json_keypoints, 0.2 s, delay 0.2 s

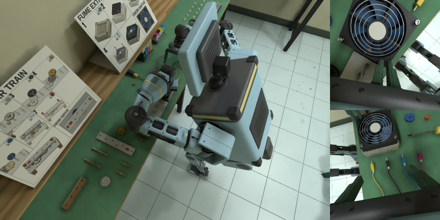R 451 -219 904, 1 50 -86, 100 0 1, 110. L 394 -9 878, 0 0 -100, -93 -36 0, 9. Base. Camera 119 595 1892, 21 -43 -88, -90 -43 0
{"right": {"points": [450.0, -279.3, 1007.9, 386.0, -218.9, 903.6, 516.0, -219.1, 904.7]}, "left": {"points": [393.6, -9.0, 997.6, 380.3, -14.5, 877.6, 407.0, -4.4, 877.6]}, "base": [0.0, 0.0, 0.000]}

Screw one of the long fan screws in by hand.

{"right": {"points": [450.0, -279.6, 1007.8, 386.0, -219.1, 903.6, 516.0, -219.3, 904.7]}, "left": {"points": [393.2, -9.5, 997.6, 381.0, -3.2, 877.6, 406.0, -16.4, 877.7]}, "base": [0.0, -0.2, 0.000]}
